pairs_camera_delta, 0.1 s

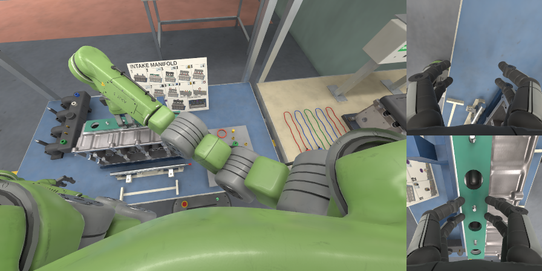R -297 -69 607, -1 45 89, 13 88 -45, 36, tips 18 -24 146, 18 28 146, -18 28 147, -18 -27 146. L -591 259 632, 0 45 89, -40 -82 41, 88, tips 18 52 147, 18 -52 147, -18 -52 147, -18 52 147. Base. Camera 749, 0 -45 -89

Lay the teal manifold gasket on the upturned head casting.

R: position x=+1 y=+4 z=+9 rotation rx=+0.0 ry=-0.1 rz=+0.0 grip=-15 thumb thumb_x=+0 thumb_y=+16 thumb_z=-5 index index_x=+0 index_y=-24 index_z=-9 middle middle_x=+0 middle_y=-24 middle_z=-9 ring ring_x=+0 ring_y=+24 ring_z=-9 | L: position x=+0 y=+0 z=+0 rotation rx=+0.0 ry=+0.0 rz=+0.0 grip=+1 thumb thumb_x=+0 thumb_y=+0 thumb_z=+0 index index_x=+0 index_y=+0 index_z=+0 middle middle_x=+0 middle_y=+0 middle_z=+0 ring ring_x=+0 ring_y=+0 ring_z=+0 | base forward=+0 left=+0 turn_left=+0.0
